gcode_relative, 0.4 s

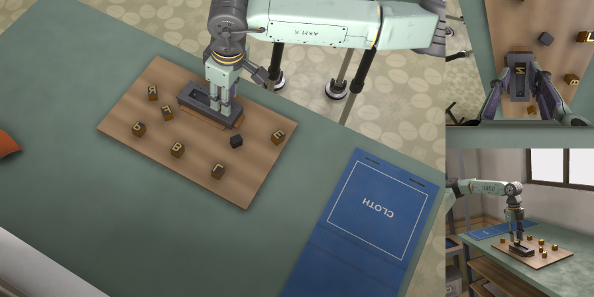R 590 -236 78, 0 0 -100, 94 -35 0, 36. Camera 1175 -147 926, -48 -8 -88, -18 98 1

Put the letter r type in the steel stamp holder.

G91 G1 X-0.2 Y-6.7 Z1.2 A0.0 B-0.1 C-7.5 S35.6
